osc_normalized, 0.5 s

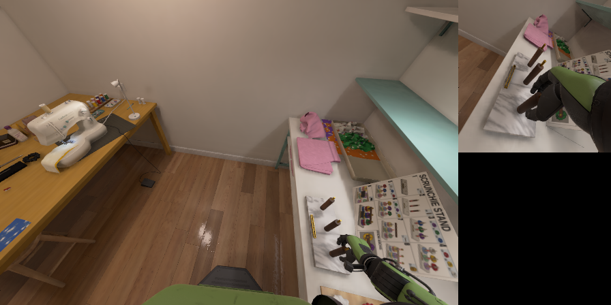R 283 -432 867, 0 1 -100, 94 -34 -1, 39, tips 15 20 125, 24 73 125, 7 74 125, -10 40 66. Base. Head 5 48. Camera 128 6 1582, 67 6 -74, 9 -100 0

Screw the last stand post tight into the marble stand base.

[0.000, -0.002, -0.002, -0.007, -0.016, 0.530, 0.20, 0.000, 0.000, 0.000, 0.000, 0.000, 0.000, 0.000, 0.000, 0.000, 0.000, 0.000, 0.000, 0.000, 0.000, 0.000, 0.000, 0.000]
